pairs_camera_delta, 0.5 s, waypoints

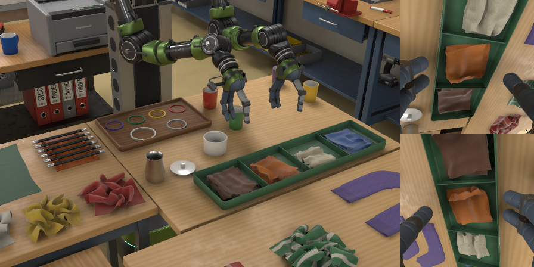R 119 -52 1690, 15 96 22, -46 -12 88, 80, tips 0 -49 146, 12 48 147, -12 48 147. L 289 -93 1780, 2 98 21, 64 15 -76, 85, tips 0 51 146, 12 -51 147, -12 -52 147. Base. Camera 1003, 1 -86 -50

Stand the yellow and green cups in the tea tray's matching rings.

R: position x=-50 y=-28 z=+44 rotation rx=+10.5 ry=+1.3 rz=+3.4 grip=+7 thumb thumb_x=+0 thumb_y=-4 thumb_z=+0 index index_x=+0 index_y=+4 index_z=+0 middle middle_x=+0 middle_y=+4 middle_z=+0 | L: position x=-7 y=-44 z=+73 rotation rx=+9.4 ry=+0.1 rz=+0.4 grip=+3 thumb thumb_x=+0 thumb_y=+2 thumb_z=+0 index index_x=+0 index_y=-1 index_z=+0 middle middle_x=+0 middle_y=-1 middle_z=+0 | base forward=+0 left=+0 turn_left=+0.0
